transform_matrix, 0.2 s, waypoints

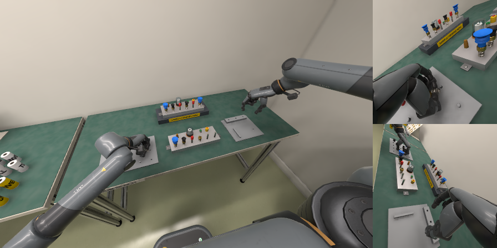R 541 -456 140, 2 3 -100, 67 74 4, 29, tips 17 15 123, 26 77 125, 6 44 75, -13 40 67. L 513 94 5, -5 -16 -99, -97 24 1, 2, tips 17 -32 108, 25 -57 109, 6 -44 75, -13 -40 67. Base. Head -14 45. Camera 129 -19 537, 69 -17 -71, -24 -97 0
right matrix: -0.742 0.669 0.024 0.541 0.670 0.742 0.032 -0.456 0.004 0.040 -0.999 0.140; gripper: 0.029; thumb: 0.017 0.015 0.123; index: 0.026 0.077 0.125; middle: 0.006 0.044 0.075; ring: -0.013 0.040 0.067
left matrix: -0.238 -0.970 -0.051 0.513 -0.956 0.243 -0.163 0.094 0.171 0.010 -0.985 0.005; gripper: 0.002; thumb: 0.017 -0.032 0.108; index: 0.025 -0.057 0.109; middle: 0.006 -0.044 0.075; ring: -0.013 -0.040 0.067
base: 0.000 0.000 0.000
head: -0.239 0.784

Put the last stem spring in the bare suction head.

right matrix: -0.747 0.664 0.023 0.541 0.664 0.747 0.031 -0.456 0.003 0.038 -0.999 0.140; index: 0.027 0.077 0.125; middle: 0.006 0.044 0.074
left matrix: -0.238 -0.970 -0.051 0.513 -0.956 0.243 -0.164 0.094 0.171 0.010 -0.985 0.008; gripper: 0.000; thumb: 0.018 -0.035 0.106; index: 0.025 -0.055 0.107; middle: 0.006 -0.044 0.072; ring: -0.013 -0.040 0.064
